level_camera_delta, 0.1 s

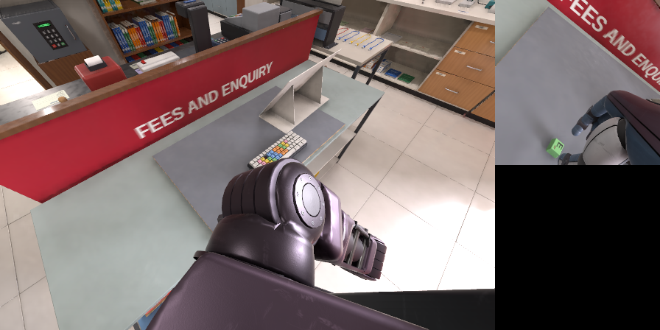R -44 616 274, 1 100 -1, -37 1 93, 14, tips 13 21 105, 13 58 105, 5 37 62, -9 34 56, -18 33 50. Base. Head -72 54. Camera 676, 0 81 58, 100 0 0

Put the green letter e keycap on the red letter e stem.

R499503500500500500501t499499500i500500500m500500500r500500500l500500500 B500500500
